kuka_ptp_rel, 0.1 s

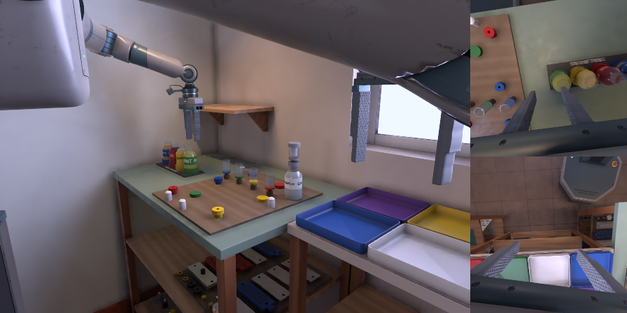R joints 54 51 -47 114 -105 111 -128, 540 -324 253, 0 0 -100, 0 100 0, 128. L joints 99 78 -120 97 89 -68 32, 500 582 170, 1 0 -100, -21 98 0, 56. Torso joints 838. Base. Camera 133 -619 374, 41 88 -23, 90 -43 -3

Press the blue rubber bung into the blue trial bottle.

R: PTP_REL {A1 -0.01, A2 0.04, A3 0.01, A4 0.10, A5 0.03, A6 0.00, A7 0.06}
L: PTP_REL {A1 -0.98, A2 -1.77, A3 0.19, A4 1.51, A5 -0.90, A6 0.68, A7 3.03}
L: GRIP(52.7)
